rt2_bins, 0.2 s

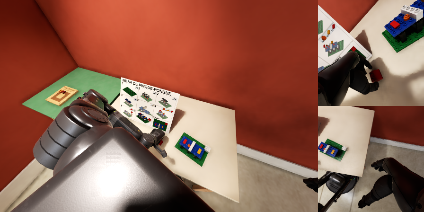R 332 -330 323, -57 29 -77, 82 8 -57, 96, tips 15 -12 123, 21 106 124, 4 106 125, -13 107 122, -28 104 102. L 242 204 28, 2 0 -100, -100 -8 -2, 26, tips 15 -18 125, 15 -75 125, 6 -43 74, -10 -40 66, -22 -39 60. Base. Head 40 52. Camera 47 47 722, 47 40 -79, 64 -77 0

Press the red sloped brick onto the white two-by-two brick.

0 128 128 128 128 128 128 0 128 128 128 128 128 128 128 128 128 128 128 128 128 128 128 128 128 123 128 128 128 186 128 128 128 128 128 128 128 128 128 128 128 128 128 128 128 128 128 128 128 128
